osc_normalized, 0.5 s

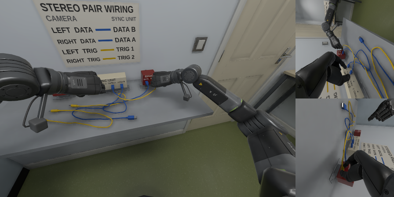R 622 -198 54, 80 3 -60, -3 100 0, 1, tips 16 36 124, 16 59 126, 7 45 62, -10 43 55, -22 42 50. L 502 88 132, 71 0 -71, 0 100 1, 10, tips 15 -29 125, 15 -64 125, 6 -44 74, -10 -40 66, -21 -40 60. Base. Camera 129 -22 396, 73 -20 -66, -24 -97 2

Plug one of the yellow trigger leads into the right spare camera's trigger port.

[0.007, 0.030, 0.016, 0.000, 0.000, 0.000, 0.99, 0.000, 0.000, 0.000, 0.000, 0.000, 0.000, 0.000, 0.000, 0.000, 0.000, 0.000, 0.000, 0.000, 0.000, 0.000, 0.000, 0.000, 0.000, 0.000, 0.000, 0.000, 0.80, 0.000, 0.000, 0.000, 0.000, 0.000, 0.000, 0.000, 0.000, 0.000, 0.000, 0.000, 0.000, 0.000, 0.000, 0.000, 0.000, 0.000, 0.000]
